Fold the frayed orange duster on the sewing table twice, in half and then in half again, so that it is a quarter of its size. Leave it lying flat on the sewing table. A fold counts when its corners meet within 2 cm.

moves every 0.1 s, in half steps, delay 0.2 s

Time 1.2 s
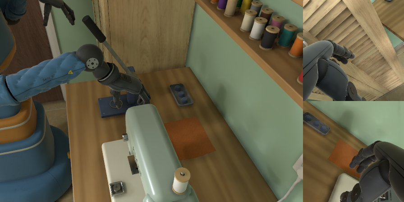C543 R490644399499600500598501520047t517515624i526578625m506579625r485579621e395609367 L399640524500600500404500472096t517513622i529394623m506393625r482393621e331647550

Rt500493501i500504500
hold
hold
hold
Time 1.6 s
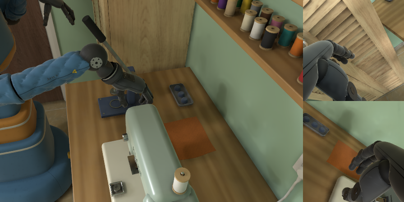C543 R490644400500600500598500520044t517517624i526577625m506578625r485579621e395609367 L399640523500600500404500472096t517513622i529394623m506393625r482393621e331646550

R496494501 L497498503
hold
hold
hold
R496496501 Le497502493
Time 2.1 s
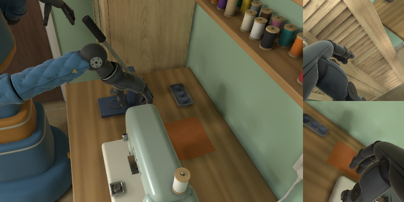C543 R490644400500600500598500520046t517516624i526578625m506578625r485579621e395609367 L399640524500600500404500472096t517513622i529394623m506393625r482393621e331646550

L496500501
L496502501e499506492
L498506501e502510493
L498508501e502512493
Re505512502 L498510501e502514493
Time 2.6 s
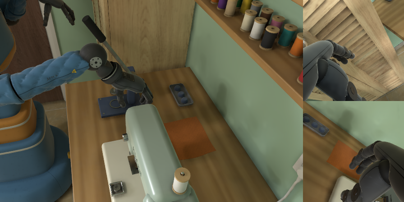C543 R490644400500600500598500520046t517516624i526578625m506578625r485579621e395610367 L399641524499600500404500472096t517513622i529394623m506393625r482393621e330648548

Re505514502 L498512501e500516494
Re506514500 L498514501e500518496
R498494501e507512497 L496518501e500522496
Re507514497 L496520501e502526493
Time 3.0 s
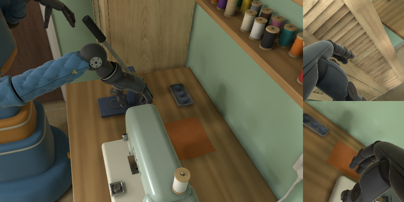C543 R490644400500600500598500520046t517516624i526578625m506578625r485579621e396612367 L399644524500600500404500472096t517513622i529394623m506393625r482393621e330651547

Re507516497 L498522501e502526493
Re507518497 L498524501e502528495
Re510518498 L496526501e502530495
Re510520498 L496528501e502532495
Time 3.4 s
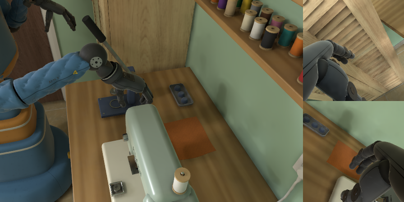C543 R490644400500600500598500520046t517516624i526578625m506578625r485579621e397615365 L399649524500600500404500472096t517513622i529394623m506393625r482393621e330657546

R496494501e512520498 L498530501e502534495
Re512522498 L498532501e502536493
Re512524498 L498532501e502538493
Re515524499 L499536503e505540496
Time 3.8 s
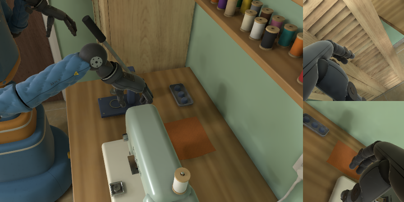C543 R490644400500600500598500520046t517516624i526578625m506578625r485579621e399620364 L399656524500600500404500472096t517513622i529394623m506393625r482393621e330665545

Re515524499 L499542503499500503500e504540499
Re515524499 L499546503e502540499
Re516526498 L501548502499500503500e502542499
Re517528500 L501552502500500504500e504544500
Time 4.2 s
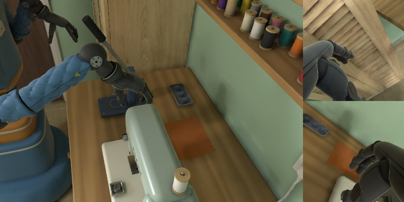C543 R490644400500600500598500520046t517516624i526578625m506578625r485579621e402625364 L399665524498600499404498472096t517513622i529394623m506393625r482393621e330674544

Re517526500 L501552504500500504500e504542500
Re517526500 L501552504498500505500e501542502
Re518526502 L501554502498500505500e499542503
Re520524501 L501556502500500504500e496542501
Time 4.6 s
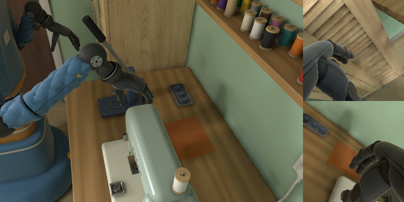C543 R490644400500600500598500520046t517516624i526578625m506578625r485579621e405631363 L400677524495600499404495472096t517513622i529394623m506393625r482393621e330683544

Re520524501 L501556502500500504500e498542501
Re520526503 L501554502498500505500e501542502
Re520526503 L501548502e504542500
Re523526504 L501548502499500503500e506542500
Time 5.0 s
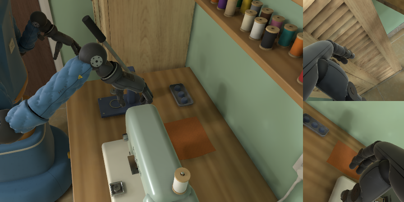C543 R490644400500600500598500520046t517516624i526578625m506578625r485579621e409636363 L400690524491600498404491472096t517513622i529394623m506393625r482393621e329692545

Re523526504 L500552500498500505500e506542498
Re523526504 L501552502498500505500e504542499
Re524526506 L501552502498500505500e504542500
Re526526507 L501550502500500504500e506542500
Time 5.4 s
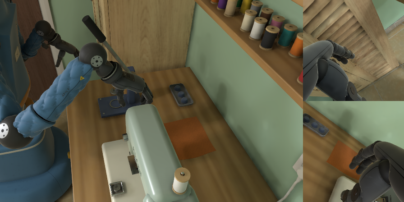C543 R490644400500600500598500520046t517516624i526578625m506578625r485579621e413642363 L401702524488599496405487472096t517513622i529394623m506393625r482393621e329702545

Re526526507 L501552502500500504500e506542500
Re526526507 L500552500498500505500e506542500
Re527526509 L498550501498500505500e506542500
Re529526508 L501550502498500505500e506542500
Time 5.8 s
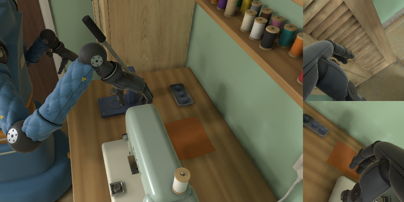C543 R490644400500600500598500520046t517516624i526578625m506578625r485579621e418647364 L401714524484599495405483472096t517513622i529394623m506393625r482393621e330711545

Re529526510 L501552502498500505500e506542498
Re529526510 L500554500498500507500e506542498
Re530524512 L498552501e504540500
Re530524512 L498548501500500504500e506540500
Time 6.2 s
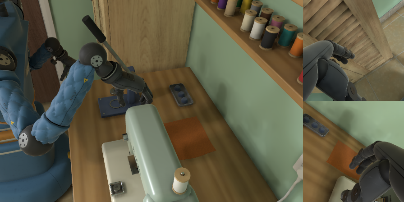C543 R490644400500600500598500520046t517516624i526578625m506578625r485579621e424653366 L401726525480598494406479472096t517513622i529394623m506393625r482393621e331721545

Re531524514 L498546501498500505500e508540499
R498498501e530520512 L501544502498500505500e510540498
Re527518509 L499542503498500505500e510540498
Re518512504 L498540501498500505500e510538498
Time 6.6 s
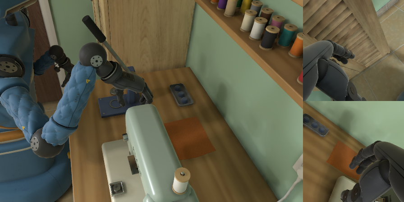C543 R490644400500600500598500520046t517516624i526578625m506578625r485579621e430658368 L401737524475597493407474473096t517513622i529394623m506393625r482393621e331730545

Re512504498 L498538501500500504500e506532500
Re507502495 L498534501500500504500e504528500
Re506502498 L498532501500500504500e504524499
Re506504498 L498530501499500503500e504522499
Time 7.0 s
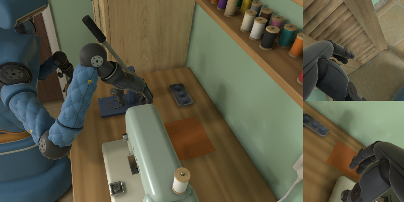C543 R490644400500600500598500520046t517516624i526578625m506578625r485579621e433659368 L401746525472596492408471473096t517513622i529394623m506393625r482393621e332737545

Re504502499 L498526501499500503500e502522499
Re504502499 L498524501499500503500e504518500
R498498501e504504499 L498520501499500503500e504516500
R498500501 L498518501499500503500e504514499
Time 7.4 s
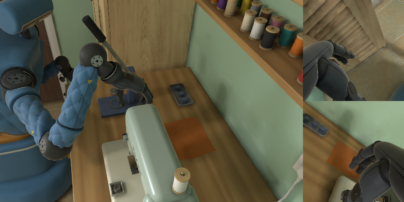C543 R490644400500600500598500520046t517516624i526578625m506578625r485579621e433659367 L401752525469595491409468473096t517513622i529394623m506393625r482393621e332741545

L498514501499500503500e504512499
Re502500499 L497512499e502510499
L498508501e503506501
L498504501e503504501
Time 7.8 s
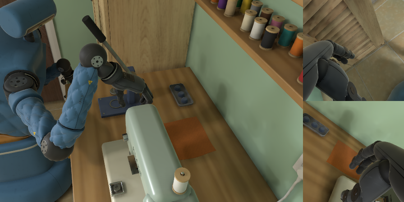C543 R490644400500600500598500520046t517516624i526578625m506578625r485579621e434659367 L401756524467594490410466474096t517513622i529394623m506393625r482393621e332744545

hold
hold
hold
Re494496496
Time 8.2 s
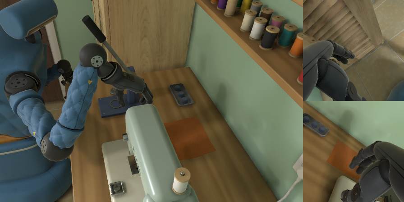C543 R490644400500600500598500520046t517516624i526578625m506578625r485579621e434659367 L401757524467594490410466473096t517513622i529394623m506393625r482393621e332745545

Re488490492
Re486486490
Re486488490
Re486486490
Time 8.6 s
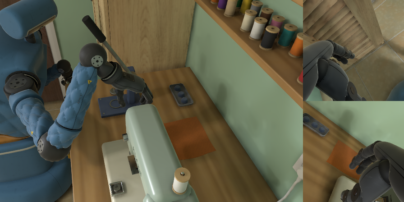C543 R490644400500600500598500520046t517516624i526578625m506578625r485579621e432658366 L401757524467594491410466474096t517513622i529394623m506393625r482393621e332744545

Re486488490
Re488488492
hold
hold
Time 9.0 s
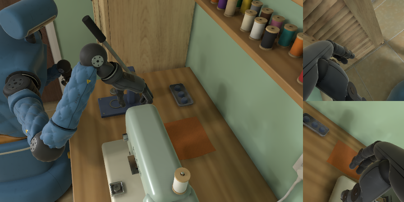C543 R490644400500600500598500520046t517516624i526578625m506578625r485579621e428655363 L401757524467594491410466474096t517513622i529394623m506393625r482393621e332744545

hold
hold
R527508509500504500500
R559520516500508500500e529498519
R578530520500508500500e535498525
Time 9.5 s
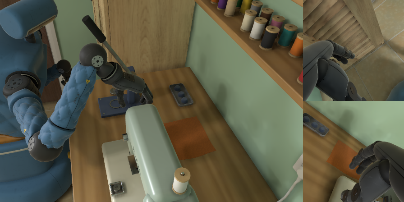C543 R491644400500600500598500519046t517516624i526578625m506578625r485579621e429655364 L401757524467594490410466474096t517513622i529394623m506393625r482393621e332744545

R584530520499510498500e539500530
R587532521500512500500e544500537
R582530521500514500500
R567526514499518498500
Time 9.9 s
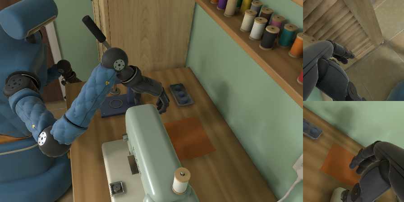C543 R509651404499600500599501512046t517516624i526578625m506578625r485579621e437654371 L401757524467594491410466474096t517513622i529394623m506393625r482393621e332745545

R552520508499524498500
R538514505499530498500
R531514503499532498500
R530512500499534498500
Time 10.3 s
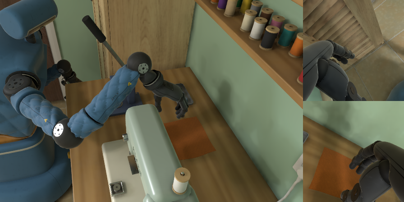C543 R523657407499600500600501497046t517516624i526578625m506578625r485579621e444654377 L401757524467594491410466474096t517513622i529394623m506393625r482393621e332745545

R530512500499534498500
R529512502499532498500
R529512502500532500500
R529512502500534500500
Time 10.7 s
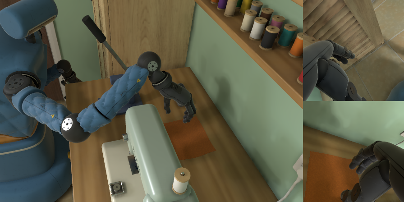C543 R530661407500600500596500472046t517516624i526578625m506578625r485579621e448654383 L401757524467594491410466473096t517513622i529394623m506393625r482393621e332745545

R528512500499534498500
R522514501497532499500
R513516500498532501500
R506518500500532500500e511498524
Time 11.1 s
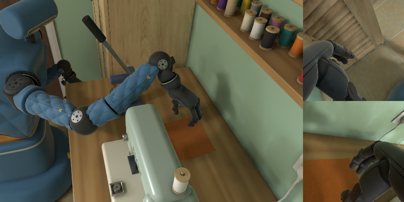C543 R537664406500600500586500448046t517516624i526578625m506578625r485579621e453653390 L401757524467594491410466474096t517513622i529394623m506393625r482393621e332745545

R504518500499532498500
R504518500499532498500 L498498501
R504520500499532498500
R504518499500532500500
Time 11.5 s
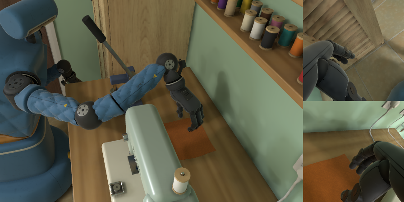C543 R539669406500600500570500429046t517516624i526578625m506578625r485579621e455653395 L401757524467594491410466473096t517513622i529394623m506393625r482393621e332745545

R504518499498532501500
R503518501498534501500
R503518501499532498500
R502516499499530498500
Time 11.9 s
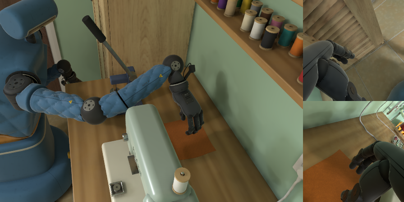C543 R540674406500600499550500414046t517516624i526578625m506578625r485579621e459654402 L401757524467594490410466474096t517513622i529394623m506393625r482393621e332745545

R502514499500524500500
R501506502500514500500
hold
R496496500
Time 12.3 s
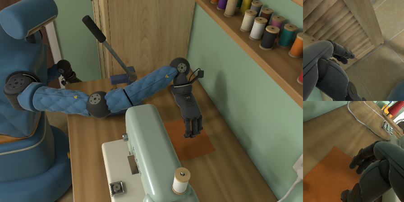C543 R542678406500600500532500405046t517516624i526578625m506578625r485579621e461654409 L401757524467594491410466474096t517513622i529394623m506393625r482393621e332745545

hold
R496500500
R493518498
R490536497
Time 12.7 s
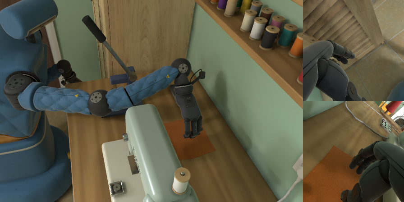C543 R542678406500600499531499405046t517516624i526578625m506578625r485579621e461654409 L401757524467594490410466474096t517513622i529394623m506393625r482393621e332745545

R492538496
R496526500
R496510501
R496500501
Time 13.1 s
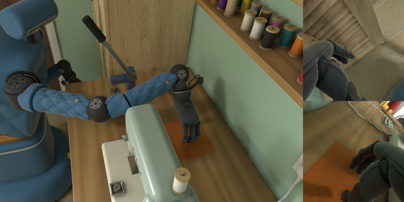C543 R541686405500600499531499405046t517516624i526578625m506578625r485579621e460659405 L401758524467594491410466474096t517513622i529394623m506393625r482393621e332745545

hold
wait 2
R496502501
R496506501
R496508501
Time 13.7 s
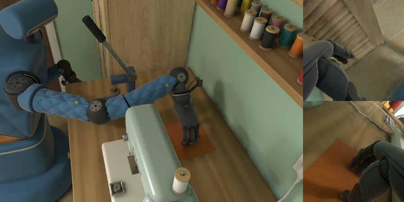C543 R541687405500600499531499405046t517516624i526578625m506578625r485579621e460660404 L401757524467594490410466474096t517513622i529394623m506393625r482393621e332745545

R498510501498500501500
R498510501t499498500
R498512501
hold
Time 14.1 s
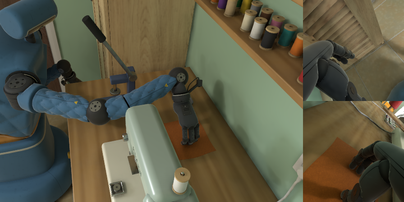C543 R541687405501600500531500405046t517516624i526578625m506578625r485579621e460660404 L401757524467594490410466474096t517513622i529394623m506393625r482393621e332745545

hold
hold
Rt500498500
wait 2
R497512503t500505500i499495500m500495500r501494500
R496512506t500511500i499489500m500489500r501489500
R496512506498500501500i499488500m500488500r501488500
R495514504t500510500i499488500m500488500r501487500
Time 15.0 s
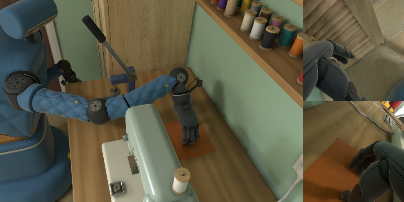C543 R541687405501600500531500405043t517517623i526576625m506576624r485576621e460660404 L401757524467594490410466474096t517513622i529394623m506393625r482393621e332745545

R495514504t501497500i499488500m500489500r501489500
R494514502t502514497i499493498m500497499r500496500
R495514504t503530490i499485494m500493496r500497499
R496514506t505542483i498481491m500491495
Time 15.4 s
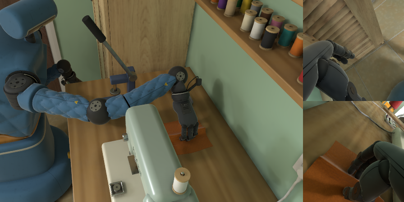C543 R540687406501600500531499405022t516523623i525562625m506561625r486560621e460660404 L401757524467594490410466474096t517513622i529394623m506393625r482393621e332745545

R495512504t504531486r500498500
R495510508t504523489m500494499r500497500
R495512508t504523489i499484494m500494499r500496500
R495512508t504524488i499482493m500493498r500496500
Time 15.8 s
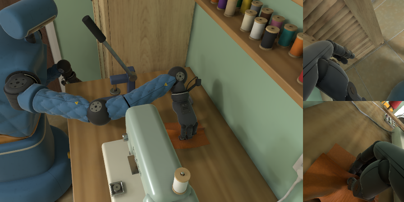C543 R540688407501600499530499405000t517542619i524556622m506555621r486559621e460661404 L401757524467594490410466474096t517513622i529394623m506393625r482393621e332745545

R495514508m500493498r500496500
R495516508t504522489i498482493r500496500
R495516508t503519491i499483494m500494498
Rt502516493i499485495m500495498r500498500
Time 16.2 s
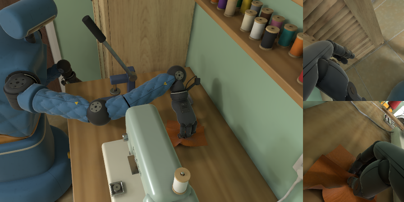C543 R539688408502600498530498405000t517543619i524556623m506554622r487554621e460661404 L401757524467594490410466474096t517513622i529394623m506393625r482393621e332745545

Rt502514495i499487496m500496499
Rt502511496i499489497m500497499r500499500
Rt501508498i499491498m500498500r500499500
Rt501505499i499493498r500498500
Rt501503500i500495499m500499500
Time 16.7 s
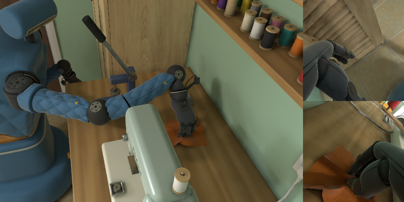C543 R539687409502600498530498405000t517540622i524554624m506553624r487550621e460661404 L401757524467594490410466474096t517513622i529394623m506393625r482393621e332745545

Rt501501500i500496499
R498510505t500499501i500497500r500499500
R498496505t500498501i500498500m500500501
R497478503
R494458502r500499500
R494448500m500499500
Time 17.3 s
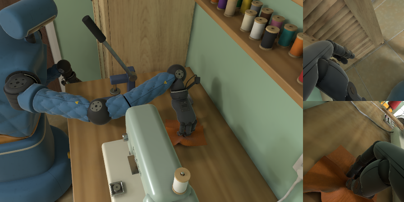C543 R540687409500600499531499405000t517538623i524553624m506553624r487549621e461660406 L401758524467594490410466473096t517513622i529394623m506393625r482393621e332745545

R496450500502500499500r500499500
R498464501
hold
R496496501t500499500
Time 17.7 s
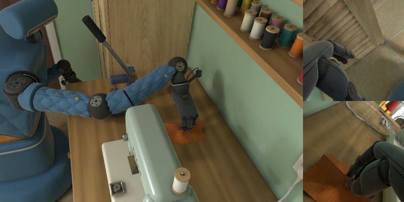C543 R539677409500600500531500405000t517537623i524553624m506552625r487548621e461654408 L401757524467594491410466474096t517513622i529394623m506393625r482393621e332745545

hold
hold
hold
hold
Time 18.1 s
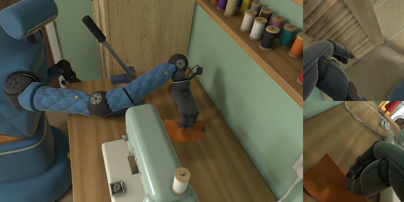C543 R539676409500600500531500405000t516537623i524553624m506552624r487548621e461654408 L401757524467594491410466474096t517513622i529394623m506393625r482393621e332745545

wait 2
R497486503500490500500
R496474506500478500500
R495468508500470500500
R494470513500468500500
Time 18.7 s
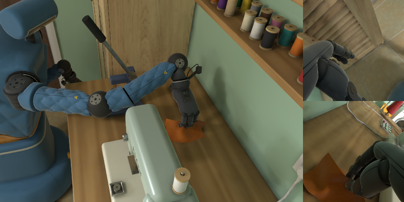C543 R539674410500600500538500408000t516536623i524552624m506552624r487548621e460654406 L401757524467594490410466474096t517513622i529394623m506393625r482393621e332745545

R491476521500468500500
R488482530500468500500
R487486533500468500500e494500485
R487488535501468502500
